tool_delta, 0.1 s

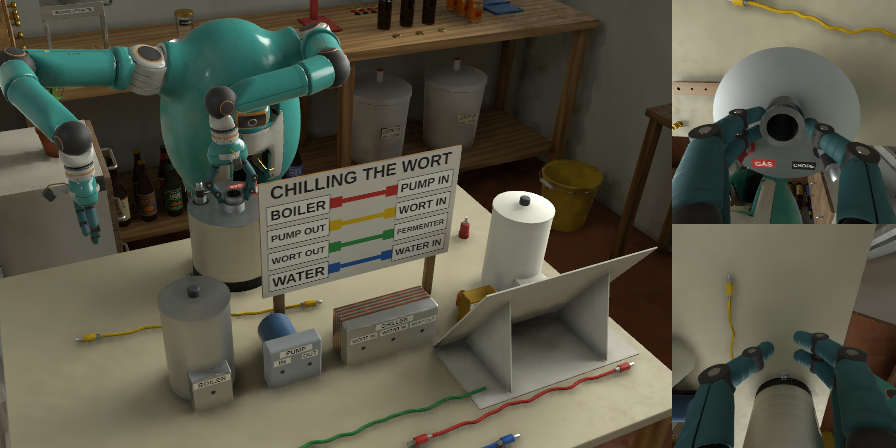R -524 904 1325, 0 100 0, -49 0 87, 21, tips 0 -20 146, 12 19 147, -12 18 146. L -222 868 1444, 5 100 2, -93 6 -37, 41, tips 0 29 145, 12 -28 147, -12 -29 147. Base. Camera 1877, 1 55 84, 100 -2 0

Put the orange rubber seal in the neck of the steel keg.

R500500500500500500501t500500500i500500500m500500500 L499501502500500500504t500503500i500497500m500497500 B500500500
